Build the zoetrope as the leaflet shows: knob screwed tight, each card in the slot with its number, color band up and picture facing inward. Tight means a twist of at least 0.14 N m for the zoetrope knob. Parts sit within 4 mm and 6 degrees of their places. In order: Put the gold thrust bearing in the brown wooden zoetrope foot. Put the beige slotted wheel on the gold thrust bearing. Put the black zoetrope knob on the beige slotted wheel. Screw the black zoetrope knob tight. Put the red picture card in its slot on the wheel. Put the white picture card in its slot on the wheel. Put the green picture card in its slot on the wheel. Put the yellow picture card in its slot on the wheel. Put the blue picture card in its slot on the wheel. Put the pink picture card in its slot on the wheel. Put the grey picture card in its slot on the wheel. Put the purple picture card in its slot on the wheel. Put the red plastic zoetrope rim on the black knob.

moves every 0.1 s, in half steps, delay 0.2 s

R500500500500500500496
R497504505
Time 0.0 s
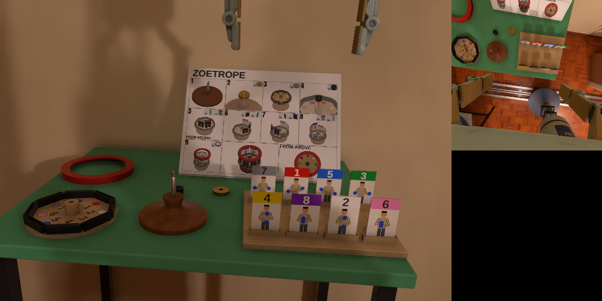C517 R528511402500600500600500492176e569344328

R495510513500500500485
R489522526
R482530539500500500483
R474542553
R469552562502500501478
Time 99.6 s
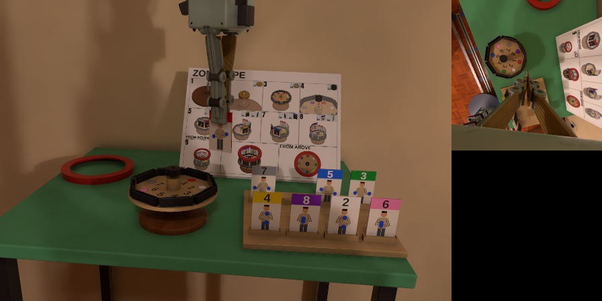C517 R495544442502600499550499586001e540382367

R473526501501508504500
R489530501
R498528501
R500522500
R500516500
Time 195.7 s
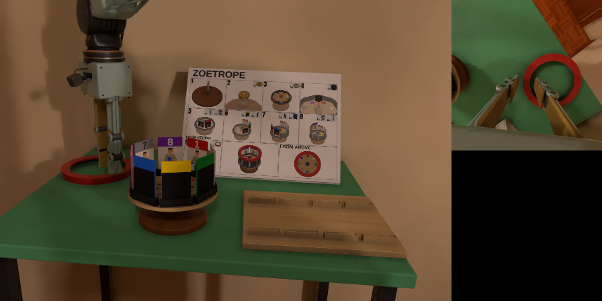C517 R432583474500600500438500578046e503461387

R500510500500500500496
R500516500
R500520500500500500493
R500522500
R500522500
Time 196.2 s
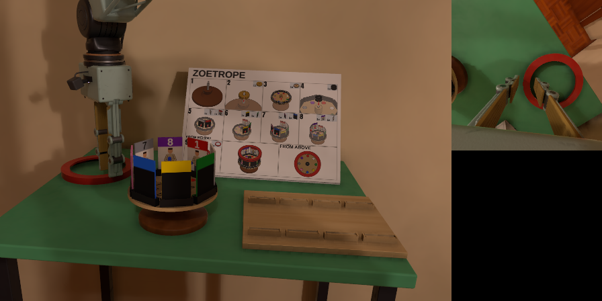C517 R432585474500600500438500578041e503462387

R500518500
R500510500
hold
R500502500
hold
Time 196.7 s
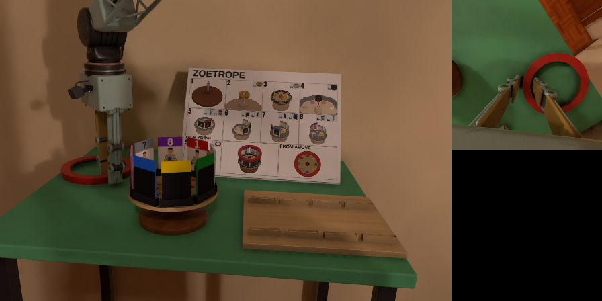C517 R432590474500600500438500578039e503466387

hold
R500500500500500500473
hold
hold
hold
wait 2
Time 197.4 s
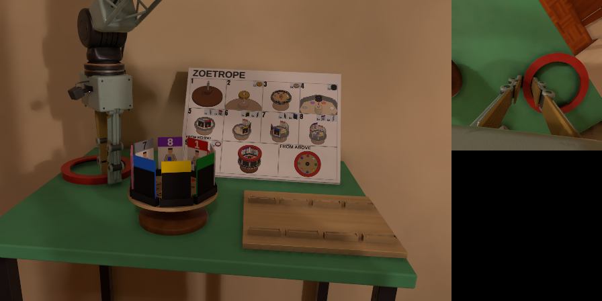C517 R432590474500600500438500578022e503466387

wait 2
R500496500
R500490500
R500480500
R501472498
R503464495
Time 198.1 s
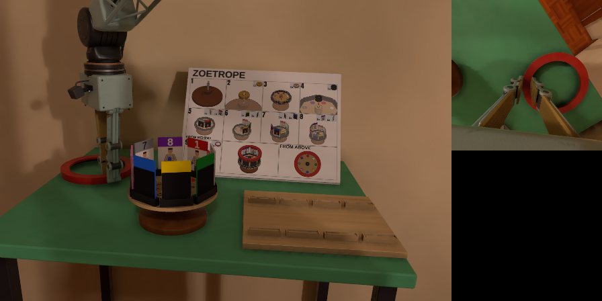C517 R432589474500600500438500578021e503465387

R506458491
R512450487
R517442482
R521436476
R524432471
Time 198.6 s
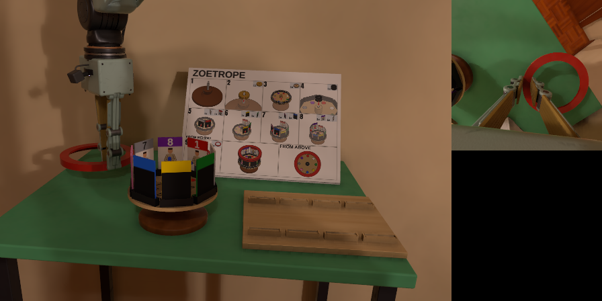C517 R434578471500600501438499578021e505449385

R529430468
R533428467
R533428467
R531428467
R529432466
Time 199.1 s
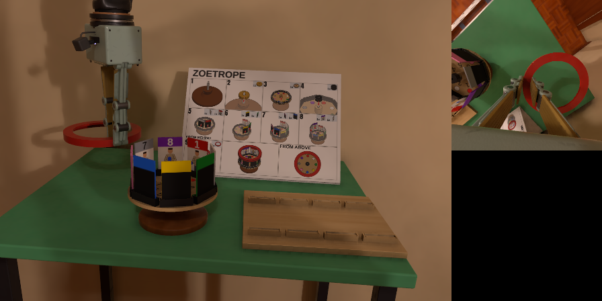C517 R442559463499600502438498578021e511422378

R529438466
R533452461
R541468455
R547482448
R550488443
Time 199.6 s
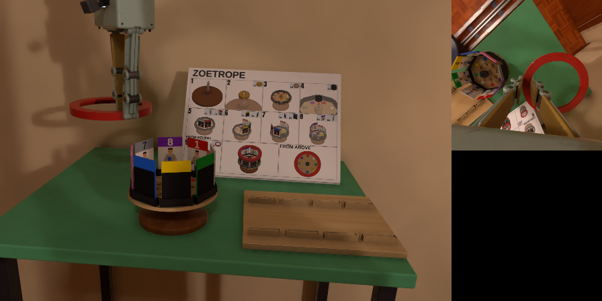C517 R450544453499600501438498578021e518402370

R553494439
R555498438
R556500436
R554500435
R555500438
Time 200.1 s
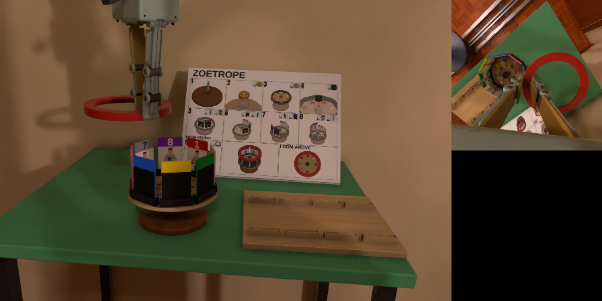C517 R465542437499600502438498578021e526386361

R557500440
R557498440
R555498440
R549502445
R542504451
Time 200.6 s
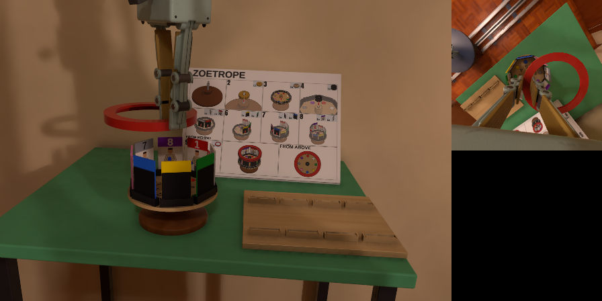C517 R480542420499600502438498578021e534373353

R530510464
R520514478
R508522492
R503524497
R500522500
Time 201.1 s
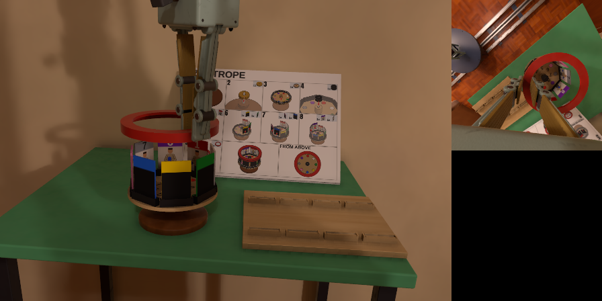C517 R489544411500600501438499578021e537369350

R500518500
R500512500
hold
R500502500
hold
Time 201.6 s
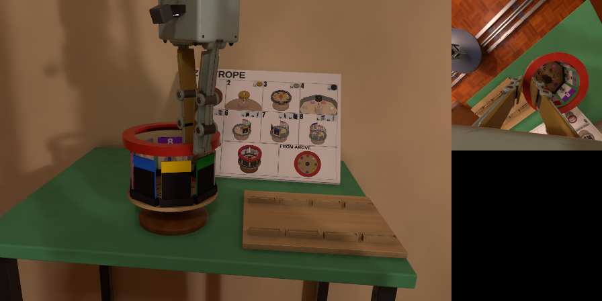C517 R489549410500600500438500578021e535373352

hold
hold
R502502501
R502504501
R501508502
R501508502
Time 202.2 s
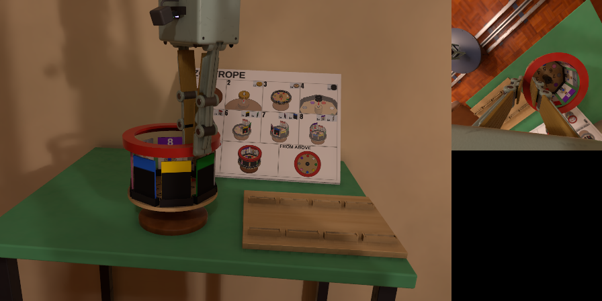C517 R489550410500600500438500578021e535373353

R504510501
R502510499
R500510500
R499510502
R499506502
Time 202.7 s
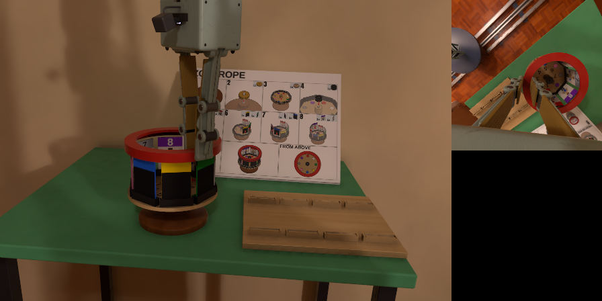C517 R490552411500600500438500578021e534374354

R500504500
R501502498
hold
hold
hold
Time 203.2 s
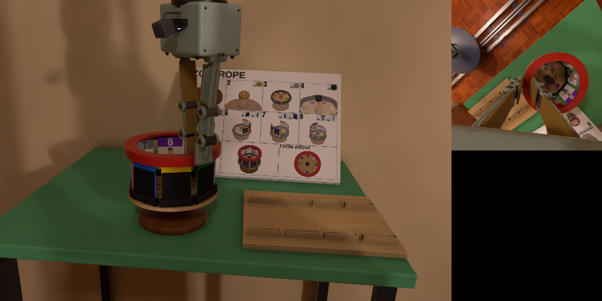C517 R490554411500600500438500578021e533375355

R500500500
R500502500
R500504500
R500506500
R500504500
R500504500
hold
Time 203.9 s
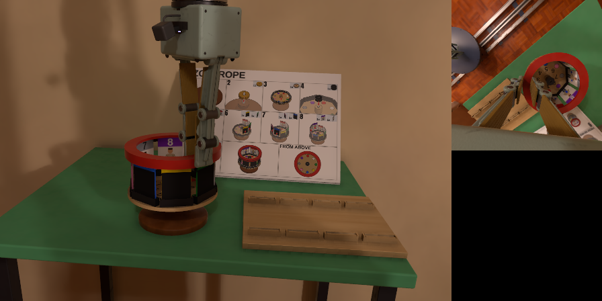C517 R490555411500600500438500578021e533376355

hold
R500500500500500500521
hold
hold
hold
hold
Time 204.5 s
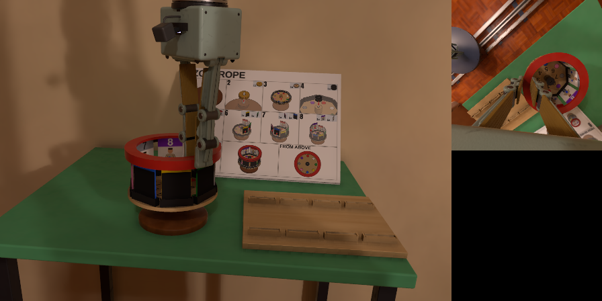C517 R490555411500600500438500578025e533376355

hold
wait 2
R500494500
R500486500
R500472500
R500460500
